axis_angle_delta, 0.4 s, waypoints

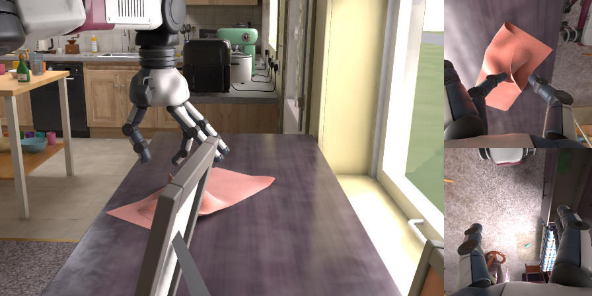R 454 73 1229, 0 0 -100, 0 100 0, 126, tips 0 -75 145, 23 74 147, 0 74 147, -23 74 147. L -141 695 1150, 0 0 -100, -18 -98 0, 36, tips 0 28 145, 23 -103 129, 0 -26 146, -23 -102 129. Camera 606 828 1382, -96 -4 -28, -4 100 1

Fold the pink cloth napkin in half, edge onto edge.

right position: 0.0 0.0 0.0
left position: 0.4 0.1 -1.6; rotation: 0.18 0.98 -0.12 9.4; gripper: 2.2; thumb: 0.0 -0.5 -0.1; index: 0.0 0.1 0.0; middle: 0.0 0.7 -0.2; ring: 0.0 0.2 0.2
